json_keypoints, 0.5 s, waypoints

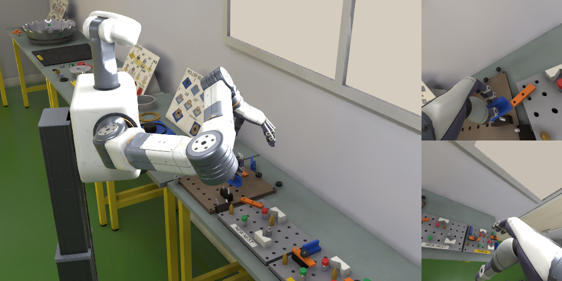R 461 -150 454, 0 0 -100, 100 0 0, 96, tips 15 -12 123, 21 106 124, 4 106 125, -13 107 122, -28 104 102. L 496 223 113, 4 4 -100, -81 -58 -5, 5, tips 15 -36 124, 24 -56 125, 7 -56 125, -10 -42 57, -22 -42 51. Base. Camera 133 -1459 1126, 14 88 -44, 99 -16 -1
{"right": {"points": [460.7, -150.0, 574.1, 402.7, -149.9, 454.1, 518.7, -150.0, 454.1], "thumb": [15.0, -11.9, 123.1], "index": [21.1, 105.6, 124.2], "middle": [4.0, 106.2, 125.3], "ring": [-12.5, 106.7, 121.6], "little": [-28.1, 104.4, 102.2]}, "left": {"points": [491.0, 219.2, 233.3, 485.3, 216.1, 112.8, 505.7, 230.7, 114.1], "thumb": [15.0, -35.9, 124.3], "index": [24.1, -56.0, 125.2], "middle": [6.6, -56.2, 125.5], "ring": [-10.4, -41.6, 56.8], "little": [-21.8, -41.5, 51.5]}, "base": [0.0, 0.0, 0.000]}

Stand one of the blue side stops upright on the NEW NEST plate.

{"right": {"points": [460.5, -150.0, 574.0, 402.5, -149.9, 454.0, 518.5, -150.0, 454.0]}, "left": {"points": [522.2, 93.8, 231.7, 518.3, 93.6, 111.3, 538.2, 93.2, 112.3], "thumb": [17.0, -50.9, 119.3], "index": [22.5, -48.6, 122.5], "middle": [6.0, -48.8, 121.4], "ring": [-10.6, -41.9, 56.6], "little": [-21.1, -40.7, 52.1]}, "base": [0.0, -0.1, 0.000]}
